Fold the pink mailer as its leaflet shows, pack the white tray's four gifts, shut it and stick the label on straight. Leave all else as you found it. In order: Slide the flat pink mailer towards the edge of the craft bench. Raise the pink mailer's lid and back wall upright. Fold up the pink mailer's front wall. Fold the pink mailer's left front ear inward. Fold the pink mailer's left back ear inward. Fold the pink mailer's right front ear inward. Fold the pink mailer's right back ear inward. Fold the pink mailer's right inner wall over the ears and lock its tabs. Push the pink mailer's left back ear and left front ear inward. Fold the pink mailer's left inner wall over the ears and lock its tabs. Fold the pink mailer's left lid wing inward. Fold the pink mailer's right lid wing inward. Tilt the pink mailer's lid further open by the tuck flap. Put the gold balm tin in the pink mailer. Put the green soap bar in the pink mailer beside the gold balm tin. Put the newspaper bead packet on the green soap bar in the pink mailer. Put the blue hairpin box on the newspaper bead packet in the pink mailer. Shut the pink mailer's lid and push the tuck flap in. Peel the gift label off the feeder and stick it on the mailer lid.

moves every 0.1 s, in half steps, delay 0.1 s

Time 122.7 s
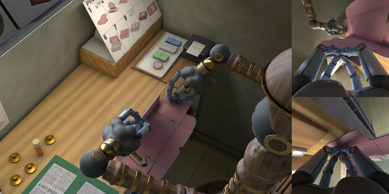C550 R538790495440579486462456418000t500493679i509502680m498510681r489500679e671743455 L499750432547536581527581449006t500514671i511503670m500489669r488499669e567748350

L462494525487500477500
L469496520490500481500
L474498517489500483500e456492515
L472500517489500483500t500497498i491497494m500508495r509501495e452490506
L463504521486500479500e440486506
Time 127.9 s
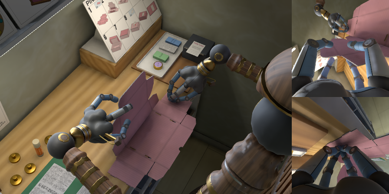C550 R538790495440579486462456418000t500493679i509502680m498510681r489500679e671742455 L484750441559534574550556434070t500544679i545500679m500455679r456500679e522732323

Le468472467
Le468470469
Le467466471
Le467464473
Le467464475
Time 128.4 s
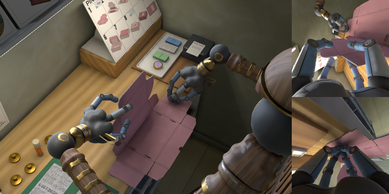C550 R538790495440579486462457418000t500493679i509502680m498510681r489500679e671743455 L484750441559534574550556434070t500544679i545500679m500455679r456500679e513724313

Le466464476
Le466462478
Le465460480
Le465460482
Le464458484
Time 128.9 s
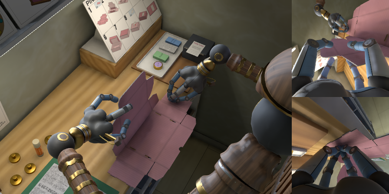C550 R538790495440579486462457418000t500493679i509502680m498510681r489500679e671742455 L484750441559534574550556434070t500544679i545500679m500455679r456500679e504713307

Le466458489
Le467458491
Le467458493
Le468458495
Le468458497
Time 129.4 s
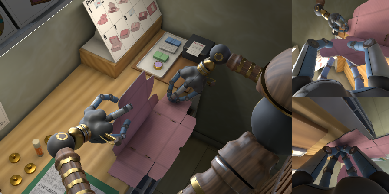C550 R538790495440579486462457418000t500493679i509502680m498510681r489500679e671742455 L484750441559534574550556434070t500544679i545500679m500455679r456500679e495702303

Le467458499
L499496496t500497500i497500500m500503500r503500500e474460499
L482486480500498502500t500496500i495500500m500505500r505500500e486468489
L469480465501498504500t500499500i498500500m500502500r502500500e496476479
L473482462500498508500t500493498i490500497m500510497r510500497
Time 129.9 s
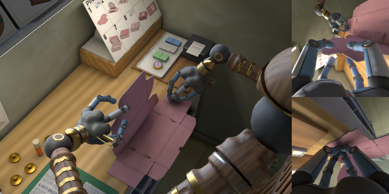C550 R538790495440579486462457418000t500493679i509502680m498510681r489500679e671742455 L481748438558534574550557435063t500541679i542500679m500459679r459500679e488691301

R500500498500498500500 L487488465502496511500t500498500i498500500m500501500r501500500
R498488491498490502500 L502492462503494517500t500496499i493500498m500506498r507500498
R493476484497480503500 L515498458502492521500t500502501i503500501m500497501r497500501
R492478482497476503500 L526498456501492523500r497500501e538480438
R492486480497474503500 L531500458501492523500e540478439
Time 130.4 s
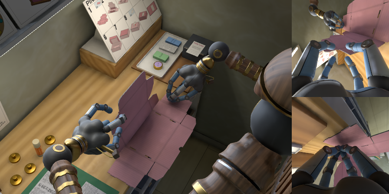C550 R537786492441578479471455415000t500493679i510502680m499510681r489500679e670743456 L479746427548541578545565439057t500538678i537500678m500463678r463500678e494687288

R494492478497474503500 L535502462502494521500e540484445
R493494476497474505500 L537504469502494519500
R495496476497474505500 L538508473500494518500
R495496476497474503500 L540512474500494518500
R492496478497474503500 L544516477501494516500e540492464
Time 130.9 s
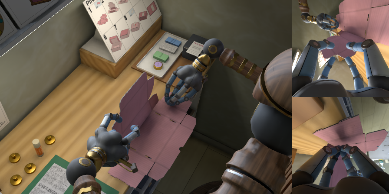C550 R534785485445575463495452412000t500493679i510502680m499510681r489500679e663745458 L488748418534548581535574442060t500539679i539500678m500460678r460500679e506682273

R490496478497474503500 L547520479503494517500e538492467
R490496478497474503500 L549524482503494517500e537496471
R488500479497474503500 L549528482501494516500
R482500478497474503500 L554532485501494516500
R478500479497476503500 L557536490501494516500e514484484
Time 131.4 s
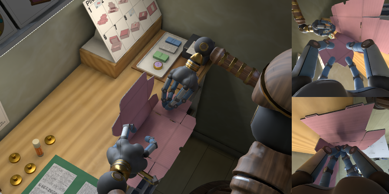C550 R531784478453572448518451415000t500493679i510502680m499510681r489500679e653747460 L500755412520550584526580446060t500539679i539500678m500460678r460500679e517681263

R476506479497480503500 L561538492500494518500e495476493
R470512477496484501500 L559536494501496516500e488478498
R464518478496484501500 L538518496500498508500e490488500
R465518480498486502500 L513504499
R482514490500492502500
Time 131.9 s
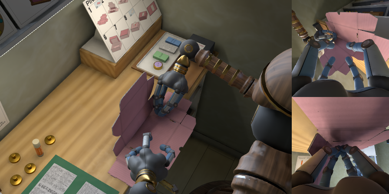C550 R522787472462568438535448422000t500493679i510502680m499510681r489500679e638748459 L512763411510551585518583448060t500540679i540500678m500460678r460500679e519677261

R497508497
R504508501
R506506501
hold
hold
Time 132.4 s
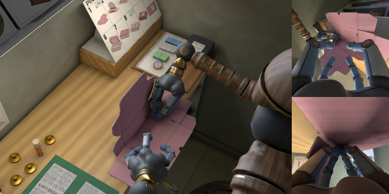C550 R521790471463568437537448423000t500493679i509502680m499510681r489500679e635748459 L512763411511552585518583447060t500540679i540500678m500460678r460500679e518677261

hold
hold
hold
L503498503
hold
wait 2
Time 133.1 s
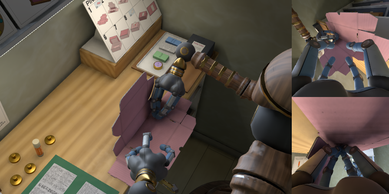C550 R521790471463568437536448423000t500493679i510502680m499510681r489500679e635748459 L512763411511552585518583447060t500540679i540500678m500460678r460500679e517677261

R500500502 B499500501
R498500502 L500498502 B498500501
R497500503 L497498503 B497500500
R495500505 L494498507 B495500499
R492500507 L492498509 B494500500
R490500508 L490498508 B492500500
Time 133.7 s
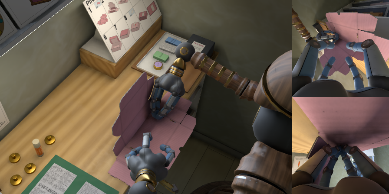C550 R520790471463568437537448423000t500493679i509502680m498510681r489500679e634748458 L512763411511552585518583447060t500540679i540500678m500460678r460500679e518677261

R487500512 L488500510 B491500500
R485500511 L485500511 B490500500
R483500513 L483498513 B489500500
R479500514 L480498516 B487500500
R479500514 L480498516 B486500500
